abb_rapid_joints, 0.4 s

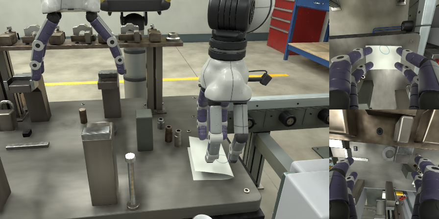R joints 88 33 -81 95 89 -98 -32, 720 -207 332, 0 0 -100, -7 100 0, 202, tips 29 -117 235, 29 116 235, -29 116 235, -29 -116 235. L joints 78 7 -75 43 -108 90 27, 933 149 170, 0 0 -100, 99 -12 0, 79, tips 30 53 235, 29 -52 235, -29 -53 234, -29 52 234. Torso joints 495. Camera 1518 -96 572, -88 15 -44, 17 99 0
T_ROB_R: MoveAbsJ [87.7,32.9,-80.5,95.3,88.6,-98.2,-32.1], vmax, fine, tool0;
T_ROB_R: g_MoveTo 201.7;
T_ROB_R: Set_thumb [29.5,-116.6,234.7];
T_ROB_R: Set_index [29.5,116.4,234.7];
T_ROB_R: Set_middle [-29.5,116.4,234.7];
T_ROB_R: Set_ring [-29.5,-116.3,234.7];
T_ROB_L: MoveAbsJ [78.1,7.1,-75.1,42.5,-108.0,89.8,27.0], vmax, fine, tool0;
T_ROB_L: g_MoveTo 79.2;
T_ROB_L: Set_thumb [29.5,52.7,234.7];
T_ROB_L: Set_index [29.5,-52.1,234.7];
T_ROB_L: Set_middle [-29.5,-52.6,234.3];
T_ROB_L: Set_ring [-29.5,52.4,234.5];
Set_torso [494.8];

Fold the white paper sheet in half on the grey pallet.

T_ROB_L: MoveAbsJ [77.7,7.1,-75.3,43.0,-108.1,89.5,27.0], vmax, fine, tool0;
T_ROB_L: g_MoveTo 79.8;
T_ROB_L: Set_thumb [29.5,52.8,234.7];
T_ROB_L: Set_index [29.5,-52.7,234.8];
T_ROB_L: Set_middle [-29.5,-53.1,234.2];
T_ROB_L: Set_ring [-29.5,52.6,234.4];
